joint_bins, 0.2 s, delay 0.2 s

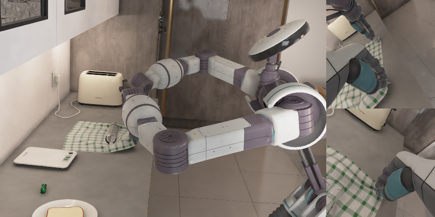R joints 129 58 -108 109 -112 107 -44, 691 -403 58, 0 1 -100, 4 -100 -1, 0, tips 21 51 153, 30 67 155, 6 66 155. L joints 106 27 -78 101 88 -60 -13, 671 -131 63, 1 -3 -100, -11 99 -3, 0, tips 23 -50 152, 32 -66 155, 6 -61 152. Torso joints 424. Camera 523 1632 726, 2 -96 -28, -100 -4 7

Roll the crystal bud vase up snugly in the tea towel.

127 128 128 128 129 129 131 90 128 117 127 128 138 127 128 138 127 128 128 128 128 128 128 128 0 128 128 128 128 128 128 128 128 128 128
